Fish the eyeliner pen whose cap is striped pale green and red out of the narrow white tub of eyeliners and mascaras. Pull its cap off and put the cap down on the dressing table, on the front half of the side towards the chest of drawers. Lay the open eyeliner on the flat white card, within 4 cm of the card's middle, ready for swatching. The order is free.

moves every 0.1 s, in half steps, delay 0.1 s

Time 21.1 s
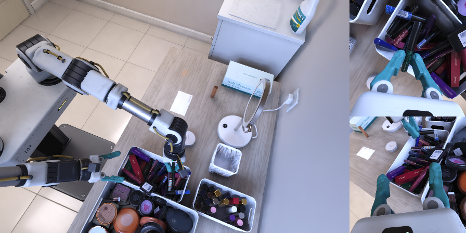C561 R468674301586545522525500403072e372593272 L512688301504595468400503496010e440627354

hold
L496494538
L493490576
L485488607
L480492616
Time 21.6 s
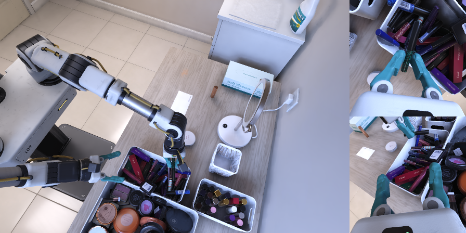C561 R468674300586545522525500403072e372593272 L512688307504595468400503496010e438621355

L476508618
L475530608
L478564584
L482590556
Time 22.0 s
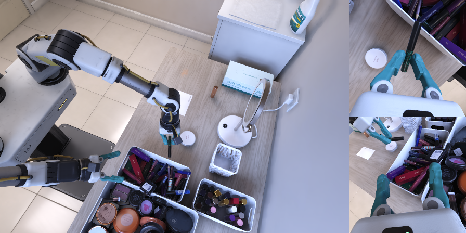C561 R468674301586545522525500403072e372593271 L508689329505595468400503496010e435608363

L490600528
L495592512
L497572503
L497552503
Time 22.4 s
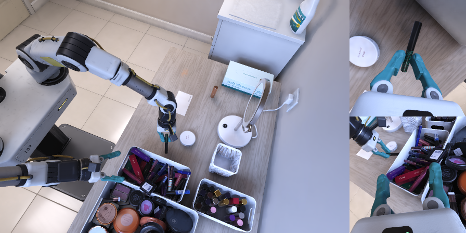C561 R468674301586546522525500403072e372593272 L506709336503595468400502497010e440615363

L497534500e514520506
L499522501e511514506
L499510501
hold
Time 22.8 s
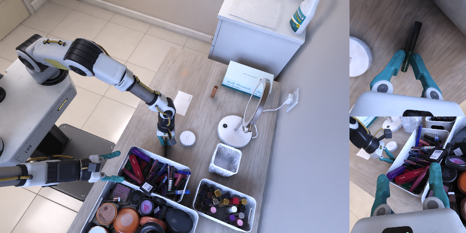C561 R468674301586546522525500403072e372593272 L506716336504595468400503496010e442618364

hold
hold
L499498501500500500514
L499498501500500500505
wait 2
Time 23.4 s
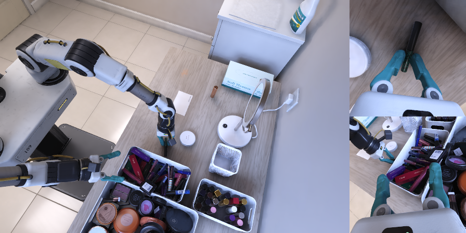C561 R468674301586546522525500403072e372593272 L506716336504595468400503496010e442618364

hold
hold
L499498501500500500506
hold
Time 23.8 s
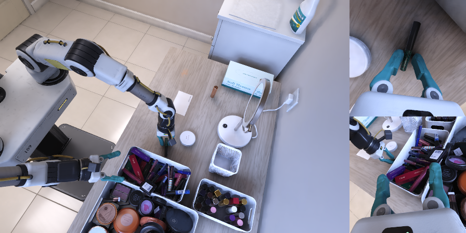C561 R468674301586546522525500403072e372593272 L505716336504595468400503496015e442618364

hold
hold
L499494501500500500505
L499474501
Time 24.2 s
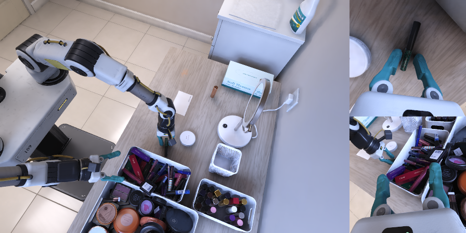C561 R468674301586546522525500403072e372593272 L506716336504595468400503496021e442618364

L497446500500500500503
L498418491
L500402482
L504398465
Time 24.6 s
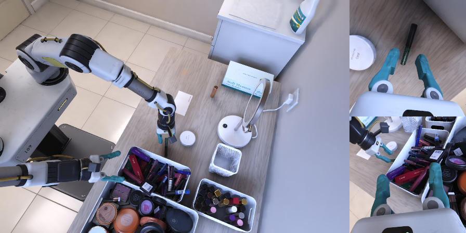C561 R468674301586545522525500403072e372593271 L505708336504595468400503496029e439613364

L507404448500500500500
L512424426
L517444408
L519474401
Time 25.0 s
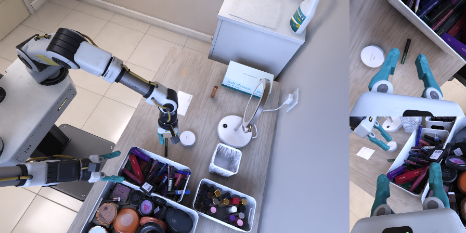C561 R468674301586545522525500403072e372593271 L507689326504595468400503496029e434608362

L517494402
L511512413
L507520432
L502516460
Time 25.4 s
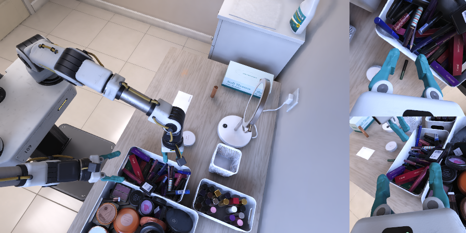C561 R468674300586546522525500403072e372593272 L511688306503595469400502496029e438623354

hold
hold
hold
L501508504505506493471
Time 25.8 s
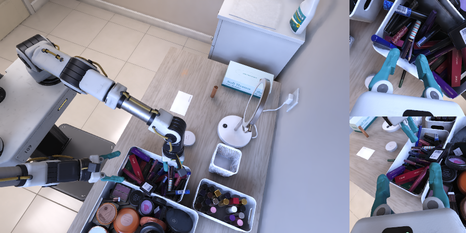C561 R468674301586546522525500403072e372593272 L511689302504595469400503496029e439625353

L505518506511514488500
L507526507518518484500
L505528509521520481500
L504526507521520481500e485522474
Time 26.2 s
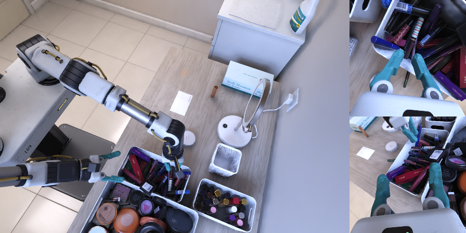C561 R468674300586546522525500403072e372593272 L512692303508596474400509504003e438627352

L502526506517520483500e482520473
L503524503512514487500
L500522503
L500514503503502497500
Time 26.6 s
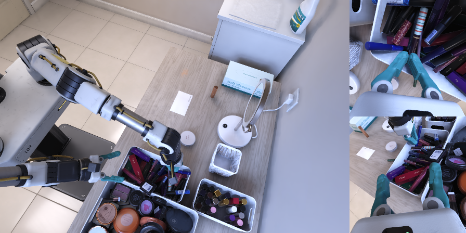C561 R468674300586545522525500403072e372593272 L513698304516597484403519518000e435630348

hold
hold
hold
L497502503
L497508503
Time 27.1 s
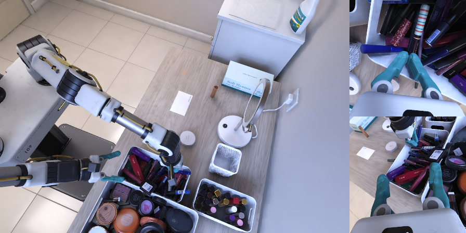C561 R468674300586545522525500403072e372593272 L513700304517597485404519519000e435631347

L496510501
L496508501
hold
hold
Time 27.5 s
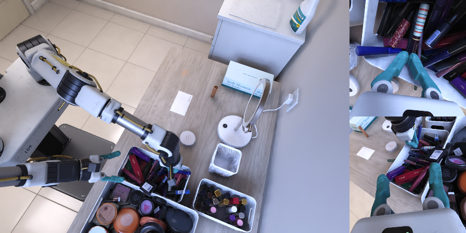C561 R468674300586545522525500403072e372593272 L513702304517598485404519519000e435632347

hold
hold
hold
hold
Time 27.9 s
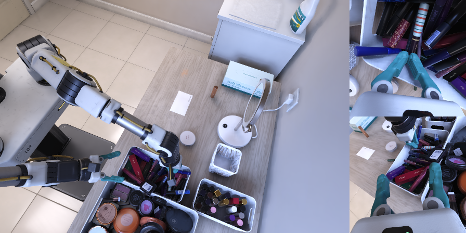C561 R468674300586545522525500403072e372593272 L513702304517598485404519519000e435632347

hold
hold
hold
hold
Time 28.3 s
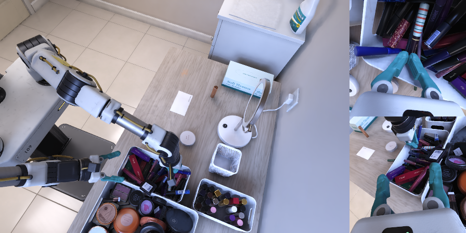C561 R468674300586545522525500403072e372593272 L513702304517598485404519519000e435632347

hold
hold
hold
hold
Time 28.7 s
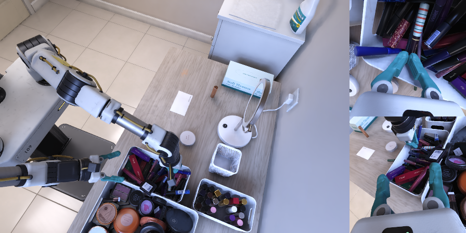C561 R468674300586545522525500403072e372593272 L513702304517598485404519519000e435632347

hold
hold
hold
hold
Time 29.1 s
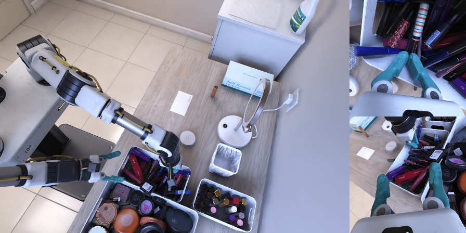C561 R468674300586545522525500403072e372593272 L513702304517598485404519519000e435632347

hold
hold
hold
hold
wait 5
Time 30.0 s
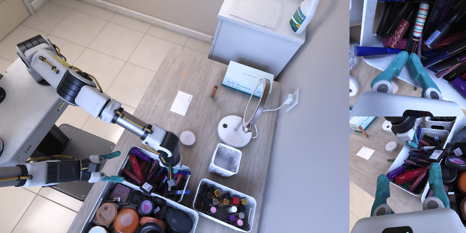C561 R468674300586545522525500403072e372593272 L513702304517598485404519519000e435632347

hold
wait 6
L501498501
L506500500
L511498501
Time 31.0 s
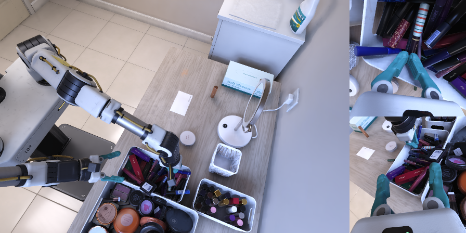C561 R468674300586545522525500403072e372593272 L513702304517598485404519519000e435632347

L513498499
L513498499
L511496498
L510492499
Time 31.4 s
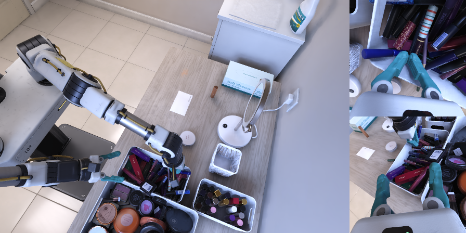C561 R468674300586546522525500403072e372593272 L515702303517598486404519519000e438637349

L507492502
L504492502
hold
hold
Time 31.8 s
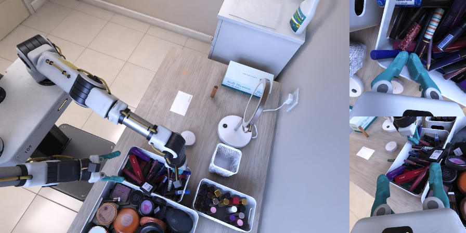C561 R468674300586546522525500403072e372593272 L517701303517598486404519519000e441641351

hold
hold
hold
hold
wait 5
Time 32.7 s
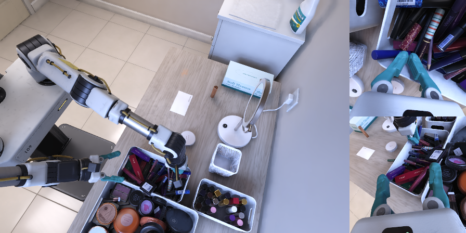C561 R468674300586545522525500403072e372593272 L518701303517598485404519519000e441641351

hold
hold
L487498506499508499500
L475498511499514499500
L472500511499514499500
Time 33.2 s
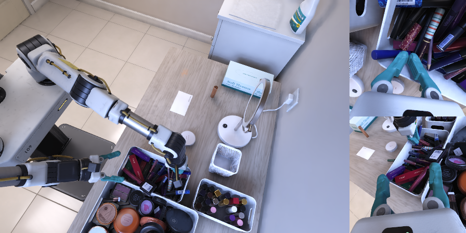C561 R468674301586546522525500403072e372593272 L517701303517597484404520522000e438635349

L481504506
L491506502
L497504503
L503500500
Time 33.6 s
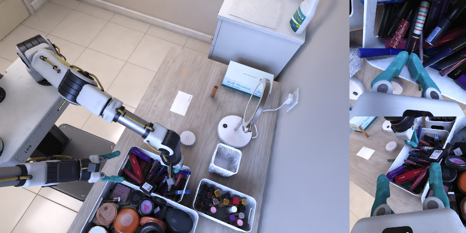C561 R468674300586545522525500403072e372593272 L514702304516597483406520526000e436632348

L507498499
L513496499
L511496501
L507490499
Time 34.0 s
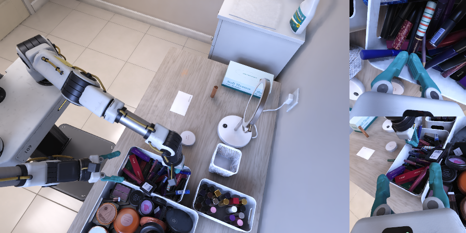C561 R468674300586545522525500403072e372593272 L515702303516597484406520526000e438635349

L501486501497500500500
L493484504493504498500
L484486506490508498514
L480492507489510496500
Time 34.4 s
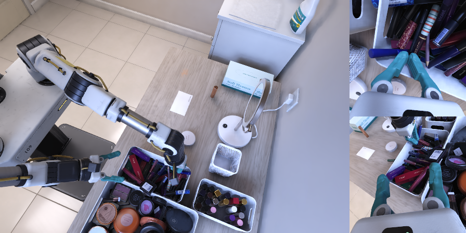C561 R468674300586545522525500403072e372593272 L516700303516597482406521526000e438634349

L483496507489508496500
L486500505493506498500
L493500504
hold
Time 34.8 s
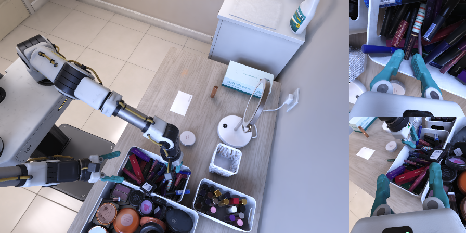C561 R468674301586545522525500403072e372593272 L513700304517595474408525530014e435626349

hold
hold
L503498500504502499500
L509498498508504501500
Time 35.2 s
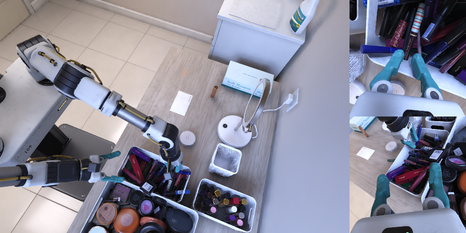C561 R468674300586545522525500403072e372593272 L513700304517595474408525530014e435626349

L510500496
L507504499
L503506500501500499500
L499506501
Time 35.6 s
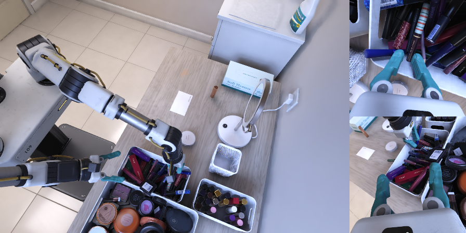C561 R468674300586546522525500403072e372593272 L515701303516596478408523533014e437631349

L493504504
L488502505
hold
hold
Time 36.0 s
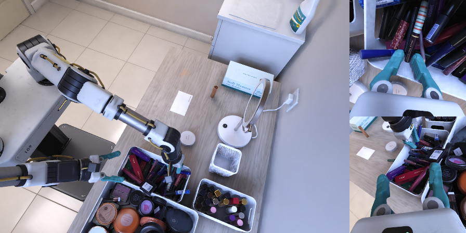C561 R468674300586545522525500403072e372593272 L514701304517596478409523533014e436630349

hold
hold
hold
hold
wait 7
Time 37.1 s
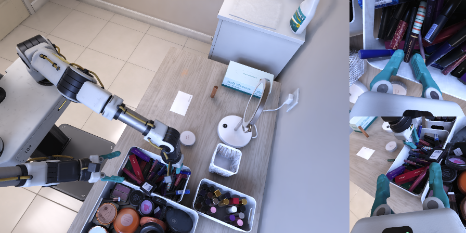C561 R468674300586545522525500403072e372593272 L514701304517596478409523533014e436630348

hold
hold
hold
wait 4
L497498503
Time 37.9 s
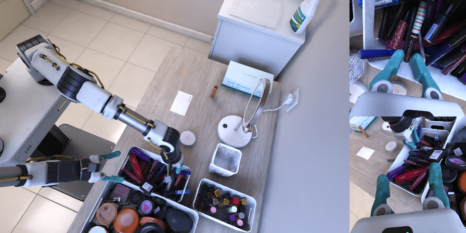C561 R468674300586545522525500403072e372593272 L514701304517596478409523533014e436630348

L496500504
L497504503
L500508503
L500510503
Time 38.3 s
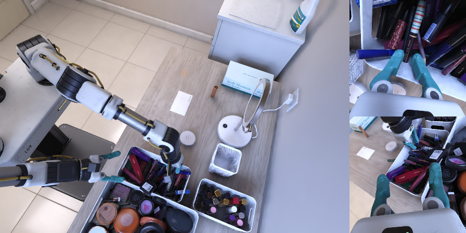C561 R468674300586545522525500403072e372593272 L513702304517596478409523533014e436629348

L500510503
L499506501
L499502501
L499500501
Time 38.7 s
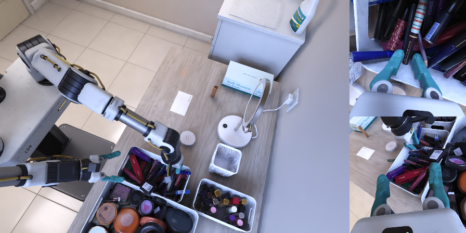C561 R468674301586545522525500403072e372593272 L514704304517596478409523533014e436631348

hold
hold
hold
hold
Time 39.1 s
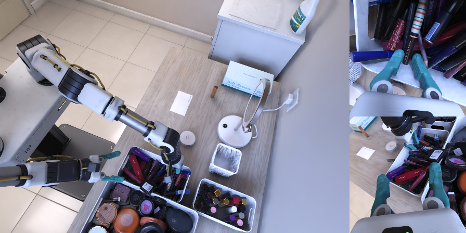C561 R468674301586545522525500403072e372593272 L514704304517596478409523533014e436631348

hold
hold
hold
hold
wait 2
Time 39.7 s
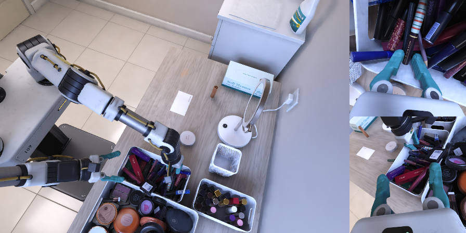C561 R468674301586545522525500403072e372593272 L514704304517596478409523533014e436631348

hold
hold
hold
hold
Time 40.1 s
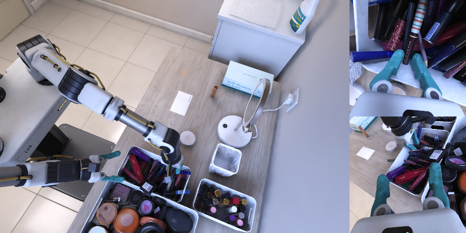C561 R468674301586545522525500403072e372593272 L514704304517596478409523533014e436631348

hold
hold
hold
hold
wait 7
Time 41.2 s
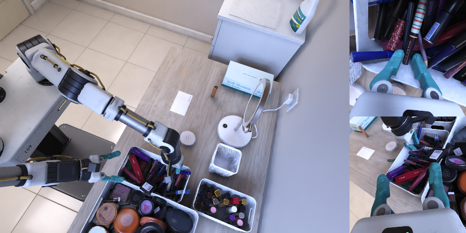C561 R468674301586545522525500403072e372593272 L514704304517596478409523533014e436631348

hold
hold
hold
hold
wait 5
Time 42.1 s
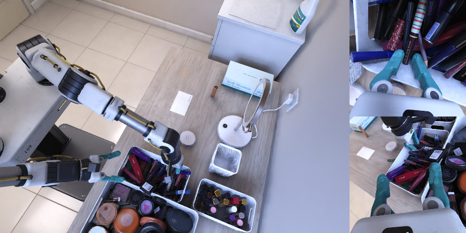C561 R468674301586545522525500403072e372593272 L514704304517596478409523533014e436631348

hold
hold
hold
hold
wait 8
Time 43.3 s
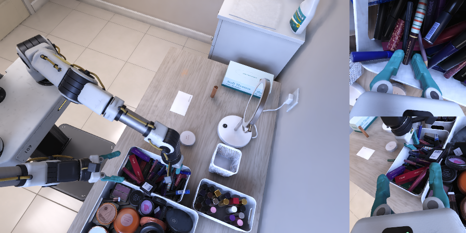C561 R468674301586545522525500403072e372593272 L514704304517596478409523533014e436631348

hold
hold
hold
hold
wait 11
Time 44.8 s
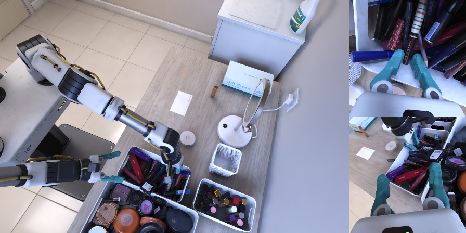C561 R468674300586545522525500403072e372593272 L514704304517596478409523533014e436631348

hold
hold
hold
hold
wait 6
